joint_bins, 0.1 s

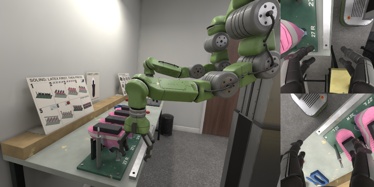R joints -16 -19 88 34 46 -128 10, 489 -82 1003, 1 0 -100, 63 78 1, 126, tips 19 -74 147, 18 74 147, -18 74 147, -18 -74 147. L joints 23 -23 74 42 37 -114 15, 444 349 904, 0 0 -100, -100 -1 0, 70, tips 18 43 147, 18 -43 147, -18 -42 146, -18 43 147. Torso joints 824. Base. Camera 333 781 1219, 23 -95 -18, -97 -25 5

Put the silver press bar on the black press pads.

128 117 136 129 124 132 154 255 128 128 128 128 128 128 128 128 128 128 128 128 128 129 128 128 128 128 128 142 128 128 128 128 128 128 128 128 128 128 128 128 128 128 128 128
